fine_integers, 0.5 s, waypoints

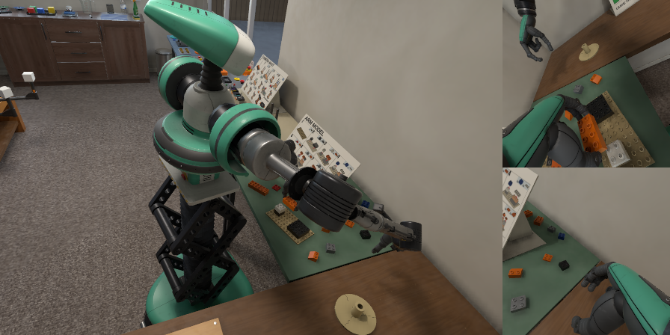R 374 -523 162, -4 26 -97, 99 12 -1, 50, tips 15 14 124, 24 79 126, 6 79 125, -10 40 66, -21 39 59. L 294 -182 94, 0 1 -100, -11 99 1, 58, tips 15 -11 124, 23 -83 125, 6 -83 125, -10 -42 56, -22 -42 51. Base. Camera -372 -743 884, 49 63 -60, 83 -54 11
37417,-52311,16236,-19447,-21904,-2532,5014,1481,1389,12417,2408,7881,12551,604,7924,12541,-998,3991,6602,-2104,3928,5913,29389,-18209,9379,1665,-31327,-96,5751,1477,-1053,12430,2348,-8302,12528,593,-8307,12502,-971,-4204,5626,-2177,-4165,5117,0,0,0

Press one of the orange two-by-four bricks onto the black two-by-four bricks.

37414,-52310,16230,-19441,-21900,-2546,5003,1486,1395,12418,2405,7887,12550,601,7927,12538,-1002,3984,6605,-2158,3926,5847,28504,-25336,7208,1293,-31415,3,4253,1692,-4320,11735,2237,-6533,12241,543,-6635,12117,-986,-4140,5639,-2114,-4078,5192,4,-2,0
